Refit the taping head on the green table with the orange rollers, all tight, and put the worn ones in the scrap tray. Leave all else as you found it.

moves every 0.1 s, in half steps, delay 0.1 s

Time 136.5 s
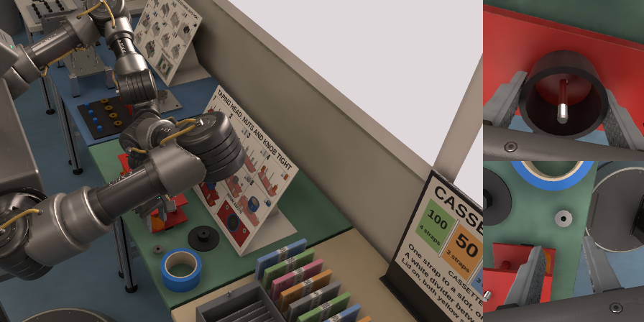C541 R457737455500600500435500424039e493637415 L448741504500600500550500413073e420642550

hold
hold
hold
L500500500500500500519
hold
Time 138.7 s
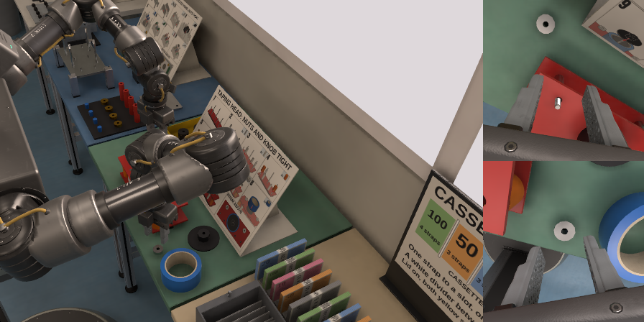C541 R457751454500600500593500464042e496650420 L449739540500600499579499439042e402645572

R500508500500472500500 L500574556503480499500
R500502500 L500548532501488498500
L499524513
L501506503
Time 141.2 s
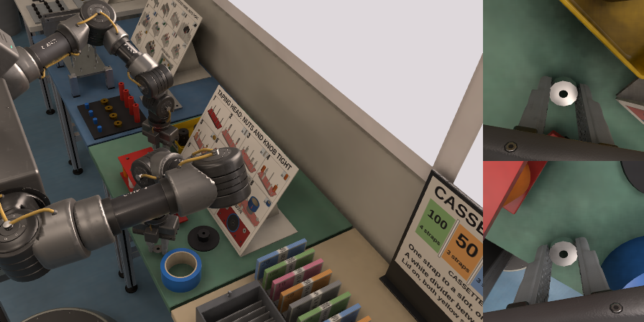C541 R457764454500600501598500481026e498662422 L448764550500600501586500449026e404661575

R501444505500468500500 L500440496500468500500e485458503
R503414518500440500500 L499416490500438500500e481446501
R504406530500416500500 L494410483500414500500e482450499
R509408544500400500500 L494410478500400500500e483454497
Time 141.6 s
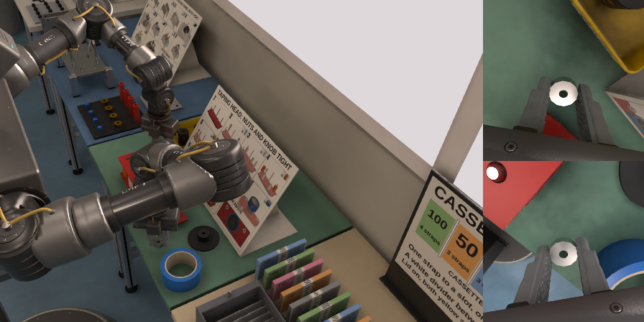C541 R458753456500600501600500508026e496650420 L448753549500600500597500474027e401653575

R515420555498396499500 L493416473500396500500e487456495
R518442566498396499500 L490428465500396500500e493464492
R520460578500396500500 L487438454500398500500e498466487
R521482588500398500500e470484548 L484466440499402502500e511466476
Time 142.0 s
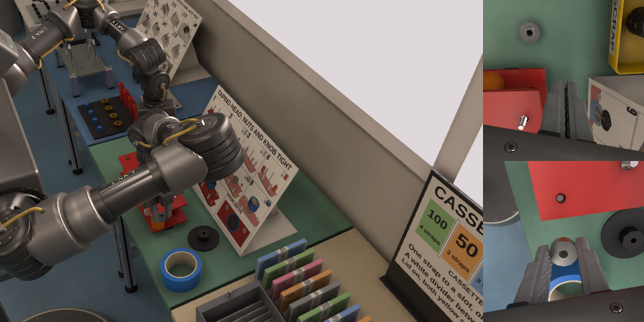C541 R461739467500600500572500569026e491640423 L447737543501600501591499541000e399645574

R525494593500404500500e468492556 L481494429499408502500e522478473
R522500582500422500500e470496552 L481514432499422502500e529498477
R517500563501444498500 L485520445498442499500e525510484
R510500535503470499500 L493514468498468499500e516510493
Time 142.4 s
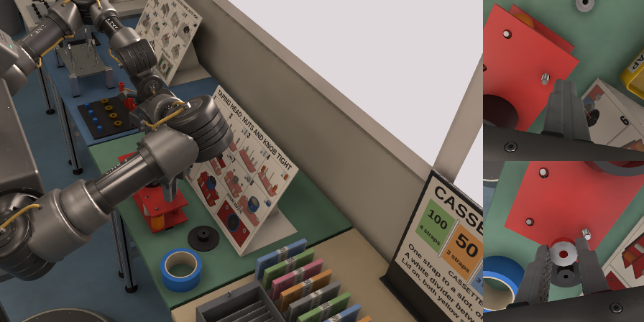C541 R465737485500600499519501598026e485639433 L443736529500600501552499586000e404643569

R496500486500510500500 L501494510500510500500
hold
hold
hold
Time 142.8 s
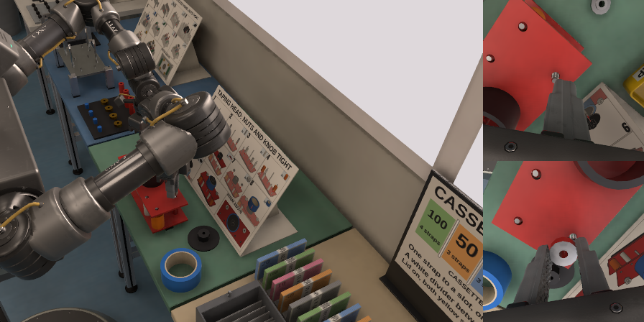C541 R465737483500600500523500597026e486639432 L443736531500600501555499583000e403643570

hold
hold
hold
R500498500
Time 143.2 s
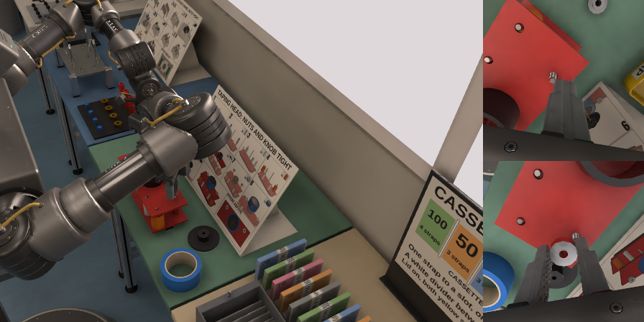C541 R465737483500600499523501597026e486639432 L443736531500600501555499583000e403643570

hold
hold
R500500500 L474500517496480511539
L450500536491460525500
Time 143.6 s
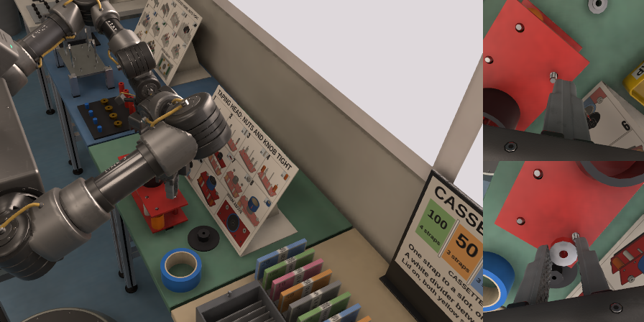C541 R465737483500600500523501597026e486639433 L442736531498600500552501585000e402643571

L438502556488440537500e463508529
L446506566488430546500e476504518
L470524564492426551500e512520500
L492544553498424556500e556538475
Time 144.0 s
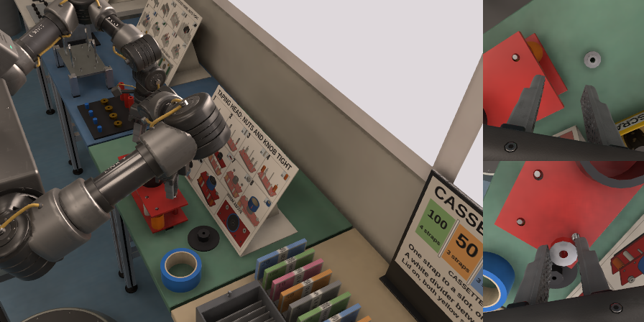C541 R465737483500600499523501597026e486639432 L432737543474595486509517598039e398645575

L507564543505428560500e592556449
L514570540509432561500e609568426
L513566533510446552500e605572417
L511554525510462538500
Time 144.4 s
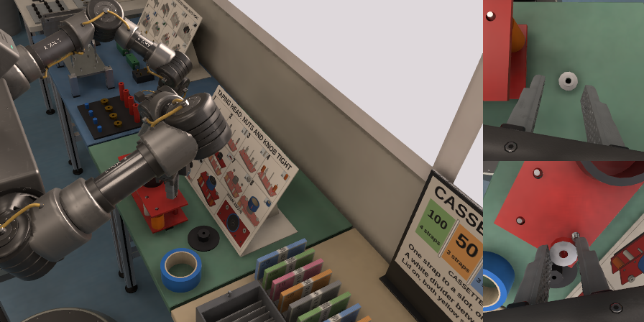C541 R465737483500600499523501597026e486639432 L434751552447579470457505590039e417657563

L508530514507480520500
hold
hold
hold
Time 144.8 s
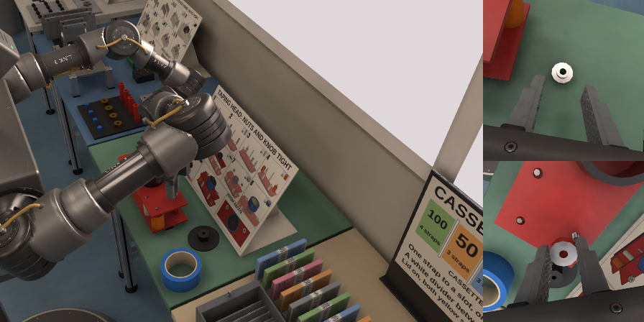C541 R465737483500600500523501597026e486639432 L435754553444577468451500587039e423663556

hold
hold
L500500500
L500502500
hold
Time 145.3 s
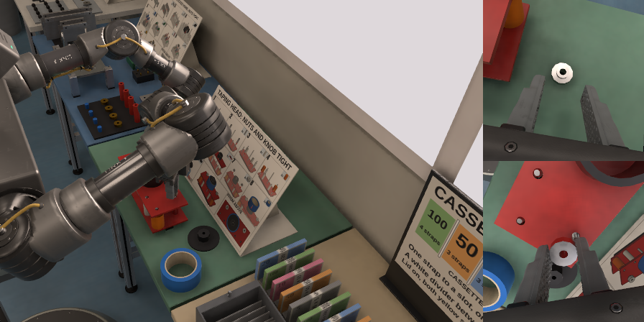C541 R465737483500600499523501597026e486639432 L435754553444577469451500587039e423663556

hold
hold
L491510495
L484520491
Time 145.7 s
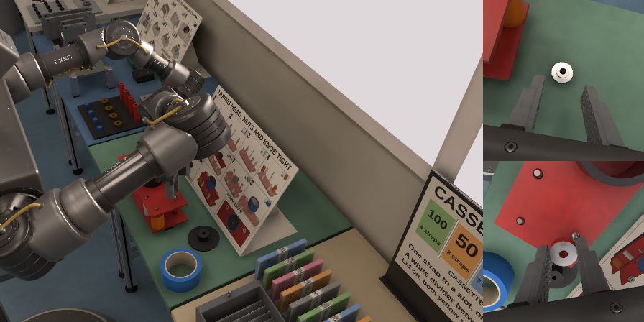C541 R465737483500600500523501597026e486639432 L435754553444577469451500587039e423664557

L481524489
L484520491
L486516492
L486516492
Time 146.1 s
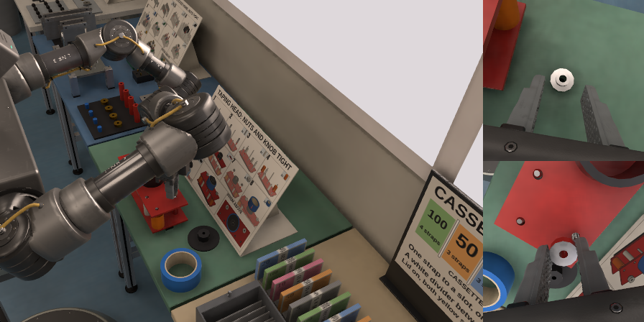C541 R465737483500600499523501597026e486639432 L431759551444577469451500587039e420666561

L488518493
L488518493
L488518493
L488516493500500500461
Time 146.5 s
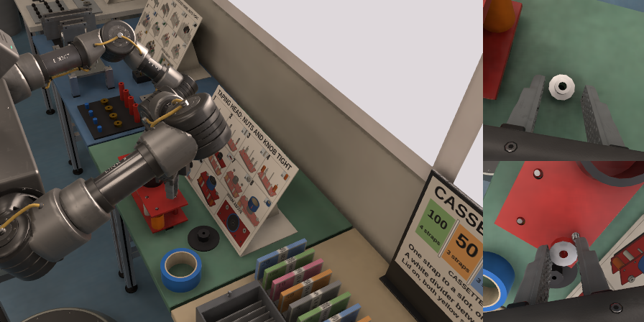C541 R465737483500600499523501597026e486639432 L429762549444577469451500587039e418668563

hold
L497504498
hold
hold
hold
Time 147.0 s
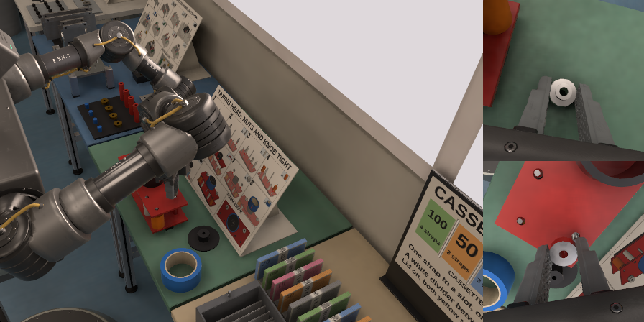C541 R465737483500600500523501597026e486639432 L428763549444577469451500587026e418669564

L500486500502500497500
L502472501503500490500
L502470504509502475500
L504480505515502462500
L508486507517502454500
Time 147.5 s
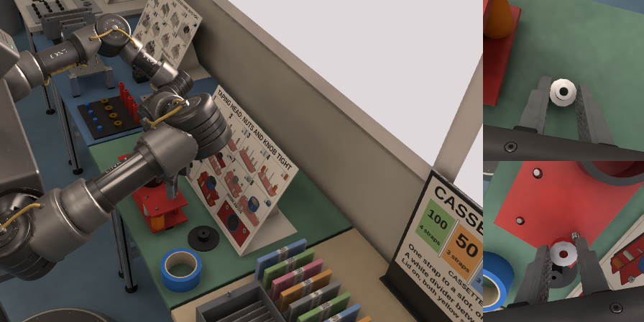C541 R465737483500600500523501597026e486639432 L428759549451583473452501588026e409663572

L511490509517502454500
L513492510517504454500e423492550
L510496510518504457500
L508498514517504459500
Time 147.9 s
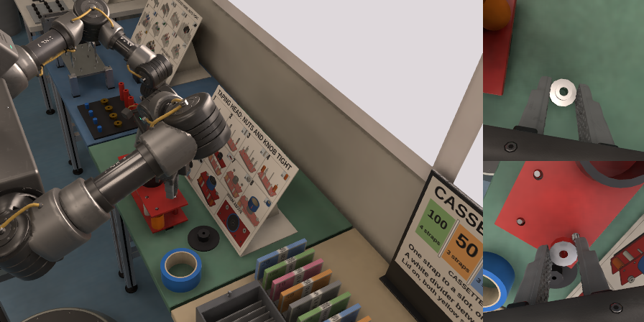C541 R465737483500600499523501597026e486639432 L430758551478596484455505589026e394660582

L507498516516504461500
L508498514516504463500
L507500511515504465500
L507500511514504467500
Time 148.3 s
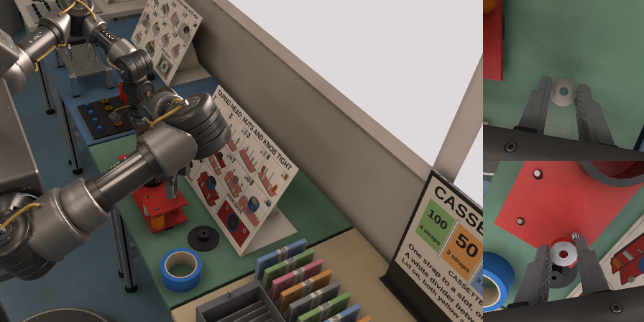C541 R465737483500600499523501597026e486639432 L432758554503600495459506591026e383660587

L507502511514502467500
L506502510515502470500
L505504507514502471500
L506504506514504471500e473514510
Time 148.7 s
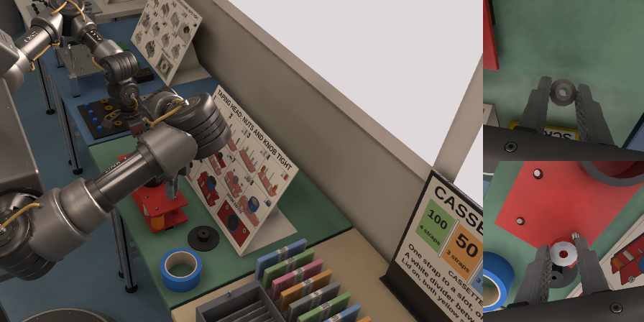C541 R465737483500600499523501597026e486639432 L433758556524597504462505592026e376663590

L506504506513502473500e473518510
L506504506513502473500e473522510
L505504503512502475500e473530510
L505504503512502475500
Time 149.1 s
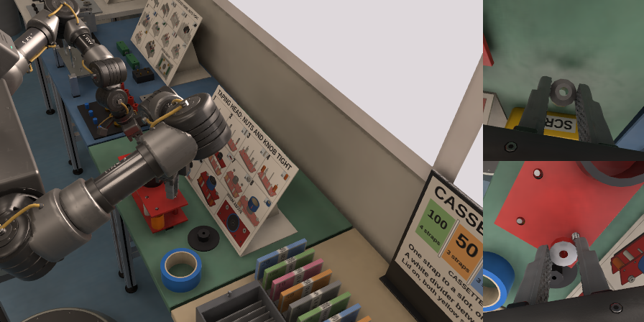C541 R465737483500600500523501597026e486639432 L435759557543589513464504593026e371667592

L503504502511502476500
L505504503510502478500
L504504500509502480500
L504504500509502480500
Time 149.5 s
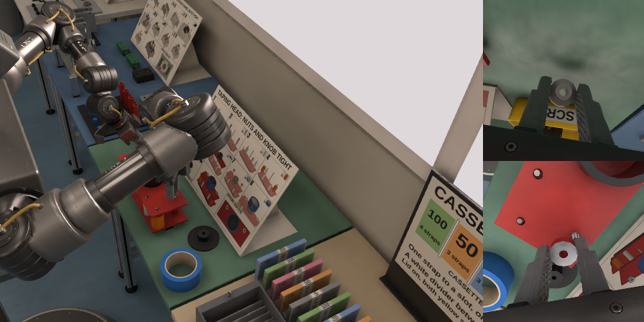C541 R465737483500600499523501597026e486639432 L436760558556581518466502594026e366674594

L504502500511502481500
L503504499510502483500
L502506501509502484500
L501514503506500490500
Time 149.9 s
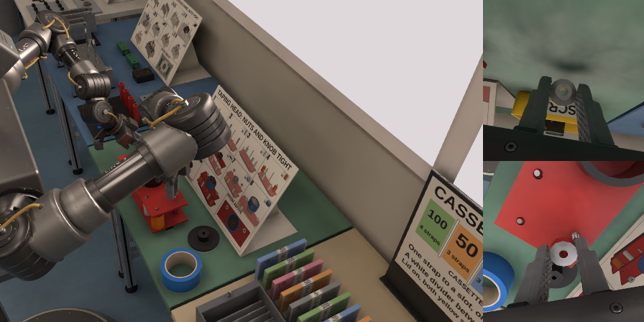C541 R465737483500600500523501597026e486639432 L436761558565573523467500594026e358683595

L501518503
L500514500
hold
hold
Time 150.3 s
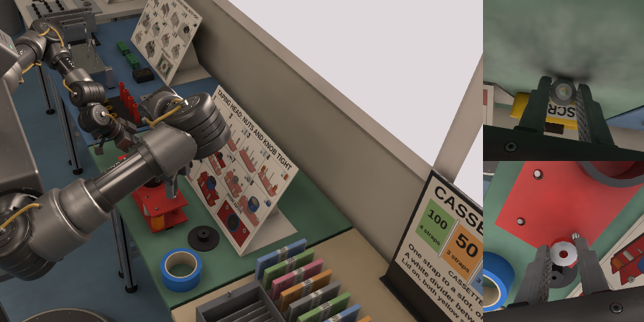C541 R465737483500600500523501597026e486639432 L436763558567570524467499594026e354688595

hold
L500500500500500500500
hold
hold
hold
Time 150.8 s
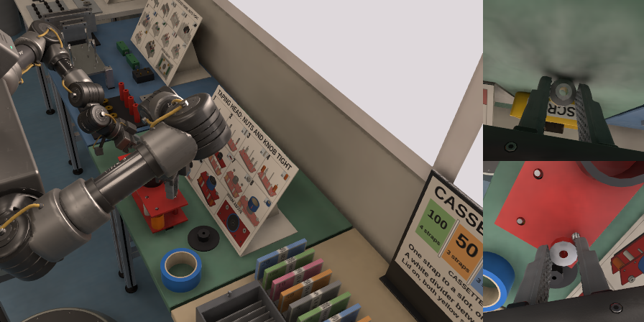C541 R465737483500600499523501597026e486639432 L436763558567570524467499594026e354688595

L500500500500500500518
hold
hold
hold
hold
